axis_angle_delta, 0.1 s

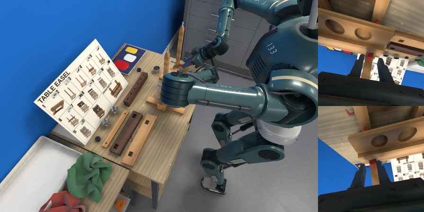R 427 -101 163, 68 1 -74, -1 100 0, 28. L 425 86 166, 70 1 -71, -2 100 0, 34. Base. Camera 248 690 921, 21 -53 -82, -92 -39 1

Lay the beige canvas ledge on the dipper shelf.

right position: -0.8 -2.5 0.8; rotation: 0.11 -0.99 -0.10 0.1
left position: -1.1 1.4 1.0; rotation: -0.32 0.35 0.88 4.6; gripper: 3.6
base: 0.0 0.0 0.0
